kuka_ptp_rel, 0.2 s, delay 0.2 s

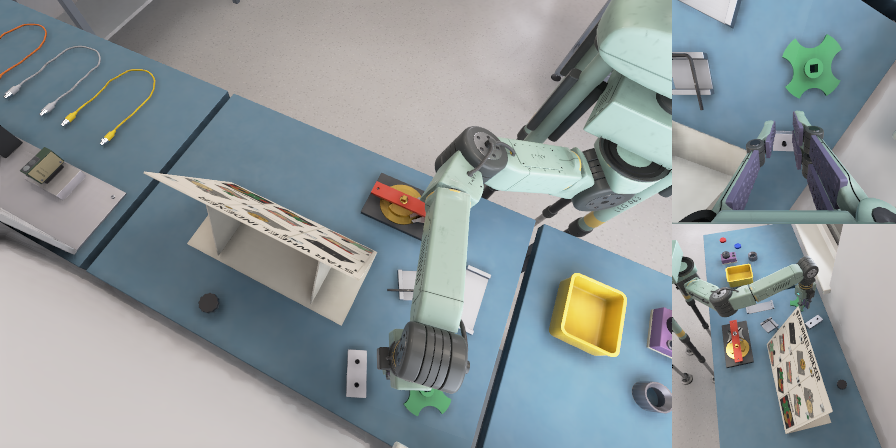R joints 54 110 -86 71 -71 101 -104, 795 -164 98, -1 1 -100, 83 56 -1, 22. Torso joints 576. Base. Camera 882 -254 776, -34 -22 -92, -58 82 2

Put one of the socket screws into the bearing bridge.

PTP_REL {A1 -4.08, A2 -1.38, A3 -2.60, A4 -8.24, A5 -0.87, A6 -0.72, A7 -4.30}
GRIP(22.3)
